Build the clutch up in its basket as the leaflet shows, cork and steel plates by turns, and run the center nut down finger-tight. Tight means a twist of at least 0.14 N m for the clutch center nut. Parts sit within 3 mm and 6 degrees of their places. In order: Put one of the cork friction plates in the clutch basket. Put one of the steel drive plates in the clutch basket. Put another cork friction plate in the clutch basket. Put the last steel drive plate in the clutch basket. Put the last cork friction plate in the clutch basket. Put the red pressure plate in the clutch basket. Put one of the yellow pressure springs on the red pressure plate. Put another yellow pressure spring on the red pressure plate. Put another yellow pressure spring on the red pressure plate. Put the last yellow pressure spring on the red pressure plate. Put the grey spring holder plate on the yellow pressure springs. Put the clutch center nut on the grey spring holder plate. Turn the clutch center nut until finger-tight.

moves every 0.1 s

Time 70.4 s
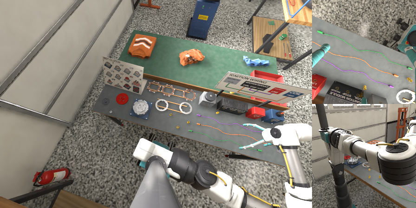C569 R656710267500600500409500541175t500404700i583548700m417548700e632648179

R498498499
B499504500
B498515500
R497498500 B496531500
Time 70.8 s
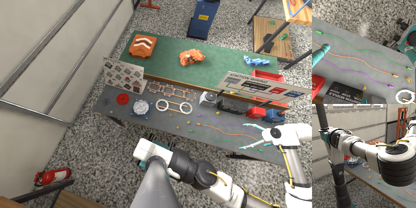C568 R654711268499600500409499541175t500404700i583548700m417548700e629648181

B495545500
B493556500
B492561499
B492562499
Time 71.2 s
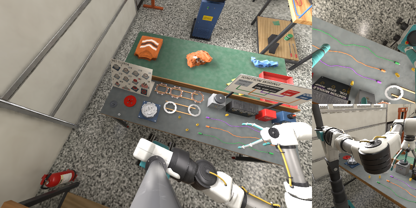C568 R652709269500600500409500541175t500404700i583548700m417548700e633648180

B493556500
B494547500
B495534500
B497520500
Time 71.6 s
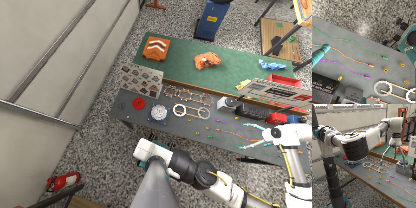C569 R658709266500600500409501541175t500404700i583548700m417548700e637648177

hold
hold
hold
hold
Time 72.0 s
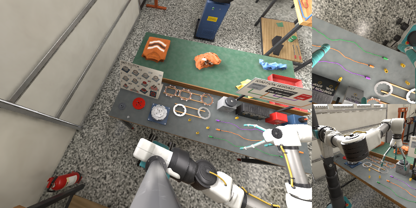C569 R657710267499600500409500541175t500404700i583548700m417548700e632648179

hold
hold
hold
hold
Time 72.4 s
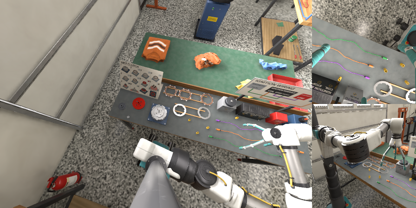C569 R656710267500600500409500541175t500404700i583548700m417548700e632648179

hold
hold
B500500500
R498499500
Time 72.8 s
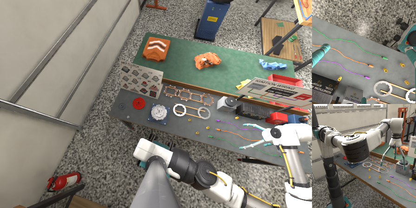C569 R656710267500600500409500541175t500404700i583548700m417548700e632648179

R498500504500499499500
R497503509501498499500
R497506516502497498500
R496510522502495498500
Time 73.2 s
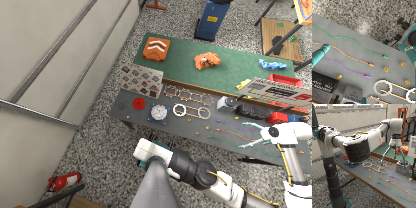C569 R656711270501600501408501539175t500404700i583548700m417548700e632648181

R494512529503494497500
R492515537504492497500
R489517545505491496500
R486519552506489495500
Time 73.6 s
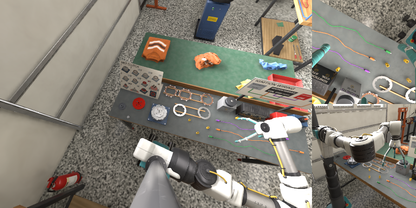C569 R654716282504600505405502532175t500404700i583548700m417548700e636651187

R481521559507487495500
R476522565508485494500e513517538
R469522572509483494500e513517543
R462521578511482493500e511517546
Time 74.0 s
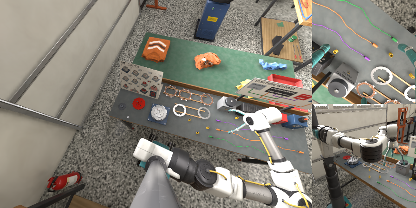C569 R648724302508599513402506517175t500404700i583548700m417548700e640658199

R453520583512479493500e510516552
R444518586514477493500e507517556
R433516588515475493500e504516561
R421513589516473493500e501516564
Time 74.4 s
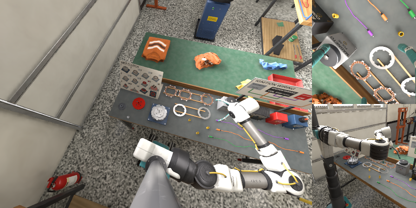C569 R635728326510596526401511497175t500404700i583548700m417548700e643662217

R407511588517470493500e497515569
R394507586519468493500e493515571
R381501584521465494500e489513572
R370492584526462494500e484511573
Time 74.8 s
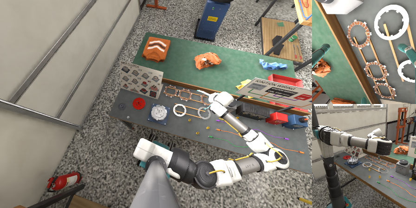C569 R601731357504588548409523465175t500404700i583548700m417548700e641667239

R369478584533460495500e481509567
R386461581539461495500e484506550
R417447573543464495500e490504528
R452437561544468494500e497503507
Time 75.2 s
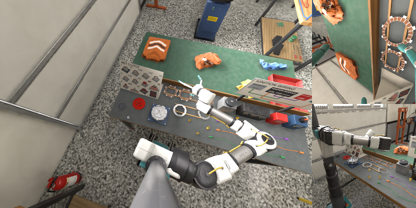C569 R568718384485564575429546446175t500404700i583548700m417548700e637668258

R481434547543470492500e503503491
R497435533541471489500e506502483
R501442520537471485500e507501481
R495452510534469482500e504502488
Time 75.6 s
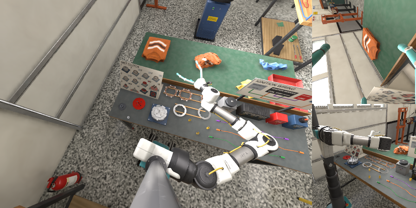C569 R564697396465533588452574453175t500404700i583548700m417548700e637668256

R482464501529466479500
R466479495524463477500
R452494491518460474500e492504519
R442506488513459473500e487503530
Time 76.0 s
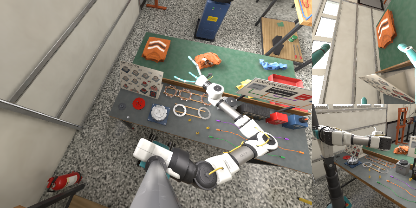C569 R552690394440523576489592464175t500404700i583548700m417548700e636667258

R439519487508459471500e481501541
R441532485503461469500e477498546
R448541486499463467500e472496551
R458548487495467465500e469494551
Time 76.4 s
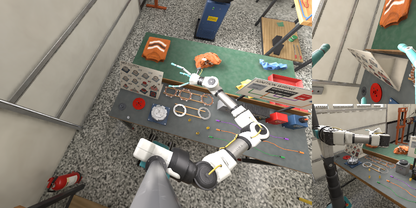C569 R533700388424542550532591472175t500404700i583548700m417548700e630667271

R471550490493471463500e466492551
R485549493491476463500e464491549
R498547495490480463500e464489545
R508542497489485463500e464488541
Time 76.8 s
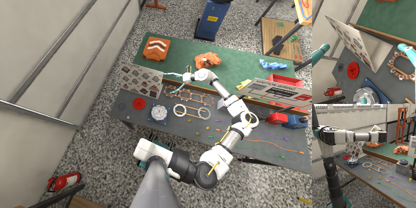C569 R530717384436572526569569478175t500404700i583548700m417548700e620665286

R516536499489488464500e464487538
R521529501489492466500e464490535
R525522502489495468500e466490530
R526515503490498470500e468490526
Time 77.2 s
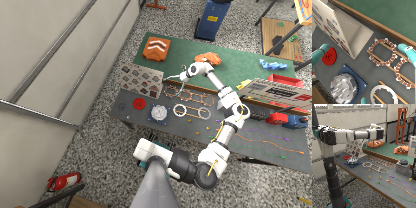C569 R538728384462592512590539479175t500404700i583548700m417548700e610661296

R525509502491499473500e471490522
R523505502493500475500e472492521
R521502501494501478500e476493517
R518499501495502481500e479494514
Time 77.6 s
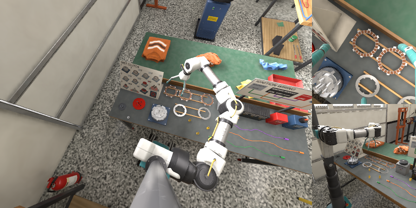C569 R548731384487599504596514477175t500404700i583548700m417548700e602659303

R515498500496502485500e484495510
R511497500497502489500e486495510
R508497500497501492500e489498507
hold
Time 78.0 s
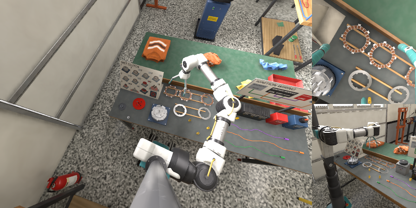C569 R552730384498600500597502475175t500404700i583548700m417548700e598657305

hold
hold
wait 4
R497499499
R497498498
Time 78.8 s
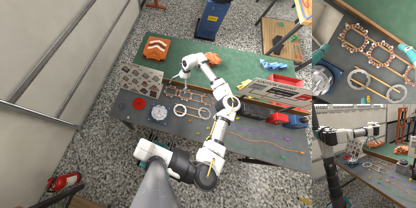C569 R553729384500600500597500475175t500404700i583548700m417548700e597656306

hold
hold
hold
R498500500
R496504502t500506500i495497500m505497500
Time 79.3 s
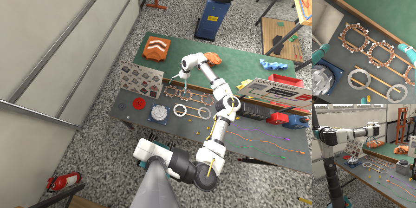C569 R553729383500600500597500475175t500404700i583548700m417548700e597656306

R494510504t500512500i490494500m510494500
R490519507t500512500i490494500m510494500
R487528511t500511500i490495500m509495500
R483539516t500511500i490495500m510495500
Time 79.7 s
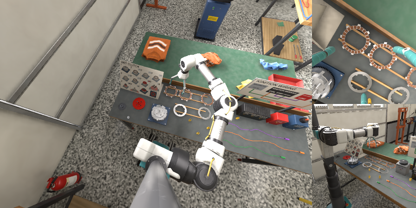C569 R551734385500600499597500475151t500418700i571541700m429541700e594658308

R479549520t500511500i490495500m510495500
R476555522501500499500t500510500i491494500m509494500
R475557523t500505501i494496501m506496501
R477552521t500519500i477486500m523486500
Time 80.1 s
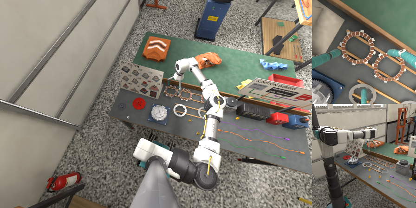C569 R545750392500600499597500475125t500431700i559534700m440534700e582666312

R480545518t500500499i499500500m501500500
R484534513t500515499i483490499m518490499
R489525509t500491499i511506499m489506499
R493514505t500494500m492505499
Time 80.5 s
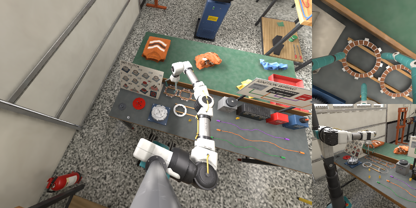C569 R540762397500600499597500475095t500443700i546526700m455526700e571673314

R496507502
hold
hold
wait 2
R499503497
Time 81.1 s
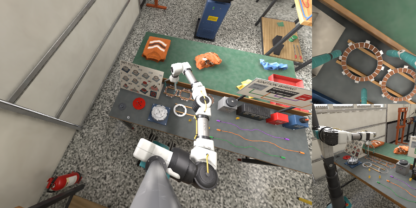C569 R539764398500600500597500475121t500433700i558533699m442534699e569674315

R499507495
R499515493
R499521493
R499524494
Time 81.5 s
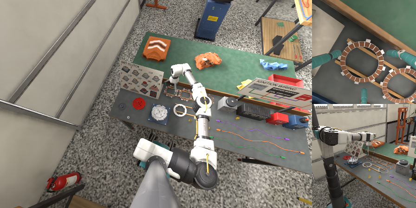C569 R539767396500600500597500475121t500433700i558533699m442534699e570676314

R498524496
R498519498
R499514499
R499510499
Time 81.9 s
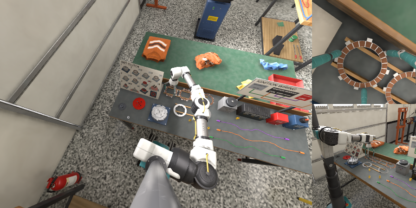C569 R539774396500600500597500475121t500433700i558533699m442534699e568679314

R499507499
hold
Rm500499500
R499503499
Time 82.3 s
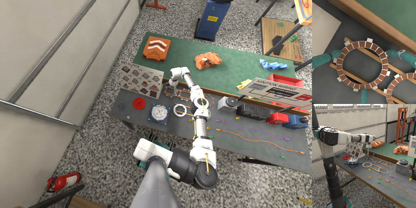C569 R539775396500600500597500475121t500433700i558533699m442534699e567680314

R499503499500501501500t500501500
hold
hold
R499503499500500500500t500503500i497498501m503497501
Rt500505500i495497500m505496500
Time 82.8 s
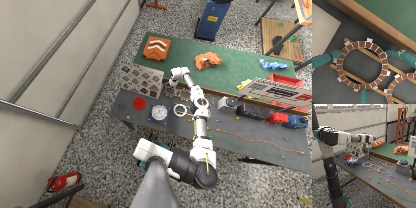C569 R539775397500600500597500475120t500434699i558533699m442534699e567680314

Rt500505500
Rt500506500i495497500
Rt500506501i494497501m506497501
Rt500506500
Rt500502500i497498501m503498501
Rt500512500i484490501m517490501
Rt500524499i469482498m531482499
Rt500533497i459476495m542476496
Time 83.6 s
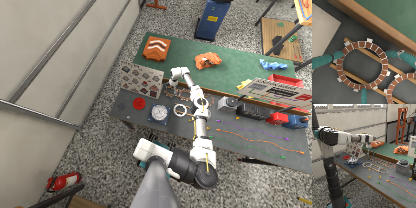C569 R539775397500600500597500475115t500438699i556533699m443533699e567680314

hold
hold
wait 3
R500498498t500529498i462477496m538477497
R499492498t500527498i464479497m536478497
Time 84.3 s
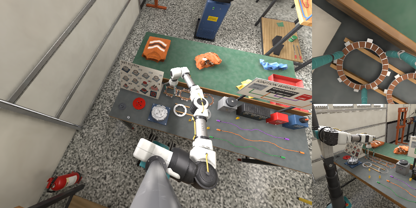C569 R539775397500600500597500475115t500439699i556533699m443534699e567680314

R499483497t500526498i466480497m534479497
R498473494t500525499i467480498m533480498
R497463487500502500500t500524499i468480498m532480498
R497458477500504500500i469481498
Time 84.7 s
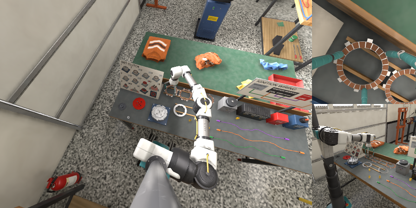C569 R539771395500600501597500475115t500439699i556533699m443534699e572677313

R495456464500505500500t500523499m531481498
R493459452499506501500
R492465442499506501500
R489470437499506501500
